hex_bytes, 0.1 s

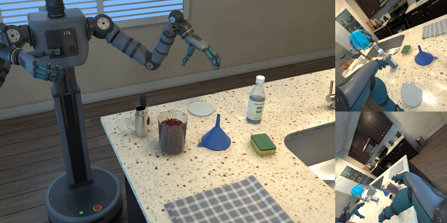R -376 536 1162, 94 9 32, 30 17 -94, 96, tips 15 -12 123, 21 106 124, 4 106 125, -13 107 122, -28 104 102. L 138 652 1360, 7 99 -12, -89 12 45, 96, tips 15 25 116, 21 -119 116, 4 -120 118, -13 -120 114, -28 -116 93. Camera 859, 0 54 84, 100 -1 0

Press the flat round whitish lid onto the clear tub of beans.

8008008008008008000008008008008008008008008008008008008008008008007DC7EE9077A17CB83D000800800800800800800800800800800800800800800800
